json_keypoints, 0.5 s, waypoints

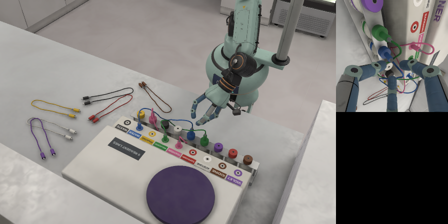R 577 79 169, 50 -34 -80, 58 -55 60, 29, tips 0 -20 146, 20 13 146, -20 12 147. Base. Camera 1360 392 1027, -62 -35 -70, -50 86 1
{"arm": {"points": [517.2, 119.2, 264.3, 563.2, 92.0, 154.2, 591.5, 65.3, 183.4], "thumb": [0.0, -20.2, 146.5], "index": [19.6, 12.9, 146.4], "middle": [-20.0, 12.1, 146.9]}, "base": [0.0, 0.0, 0.000]}

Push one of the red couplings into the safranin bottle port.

{"arm": {"points": [514.1, 104.2, 306.7, 553.9, 100.3, 191.3, 575.0, 65.1, 208.4], "thumb": [0.0, -20.3, 146.5], "index": [17.2, 10.4, 146.5], "middle": [-17.7, 10.2, 146.8]}, "base": [-0.1, 0.2, 0.000]}
